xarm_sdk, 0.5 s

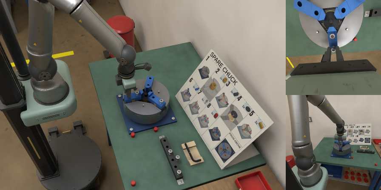R 358 -180 150, 0 0 -100, -1 -100 0, 15. Base. Camera 155 -968 1140, 21 59 -78, 95 -31 1
arm.set_servo_cartesian([358.4, -179.7, 150.5, 180.0, 0.0, -0.3])
arm.set_gripper_position(118)
base.move(0.0, 0.0, 0.0)

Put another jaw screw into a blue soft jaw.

arm.set_servo_cartesian([358.4, -179.6, 144.7, 179.9, 0.0, -0.3])
arm.set_gripper_position(1)
